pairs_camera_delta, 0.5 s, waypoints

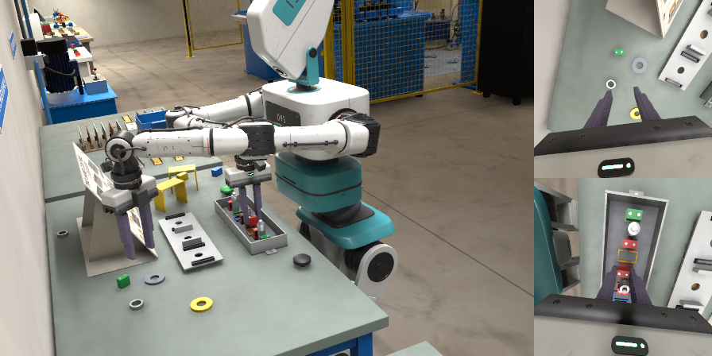R -44 121 1647, 8 93 37, -93 20 -31, 27. L -305 169 1317, 8 93 37, 58 -34 74, 50. Base. Camera 1606, -8 -93 -37

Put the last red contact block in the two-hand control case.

R: position x=-4 y=+2 z=-4 rotation rx=+0.0 ry=-0.2 rz=-0.1 grip=-11 | L: position x=+0 y=+0 z=+0 | base forward=+0 left=+0 turn_left=+0.0
